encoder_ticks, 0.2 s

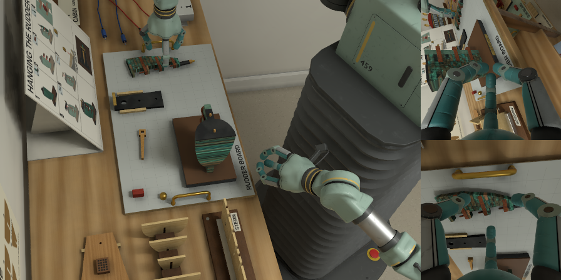R joints 87 90 -108 107 -121 83 53, 326 -535 63, -1 -1 -100, -52 86 -1, 72, tips 0 -44 147, 38 22 147, -38 22 147. L joints 39 34 -65 127 -136 59 -161, 346 -62 100, 6 -83 -55, -73 34 -60, 9, tips 0 12 146, 11 -6 147, -11 -6 147. Torso joints 367. Base. Camera 975 382 1215, -41 -42 -81, -80 60 9
3035,3072,822,3262,673,2995,2650,72,0,-44,147,38,22,147,-38,22,147,2490,2434,1303,3495,501,2715,218,9,0,12,146,11,-6,147,-11,-6,147,367,0,0,2048

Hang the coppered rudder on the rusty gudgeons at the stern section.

3022,3067,819,3246,684,2968,2728,73,0,-44,147,38,23,147,-38,23,147,2489,2434,1303,3495,502,2714,218,9,0,13,146,10,-7,146,-10,-6,146,367,0,0,2048
